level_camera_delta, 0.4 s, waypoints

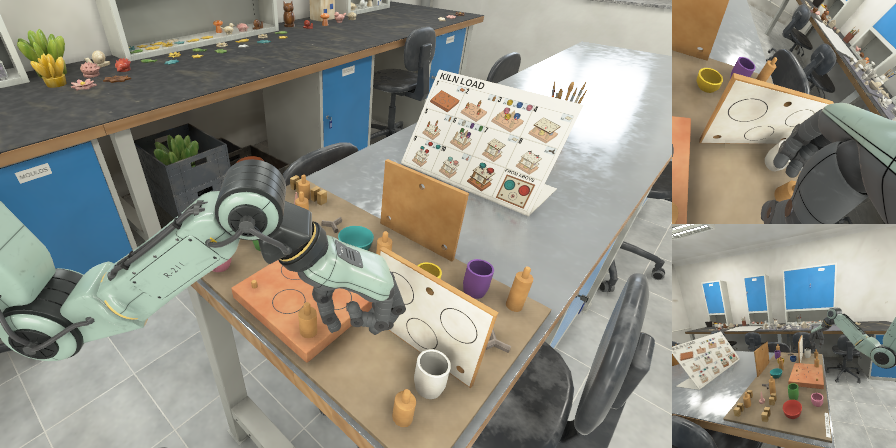R 27 482 409, 0 100 -3, 99 1 11, 40, tips 20 27 149, 30 86 150, 9 86 150, -13 48 80. Base. Camera 645, 0 60 80, 100 0 0

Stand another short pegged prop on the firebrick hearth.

R573542436503550499499t500500500m500500500r500500499 B500500500
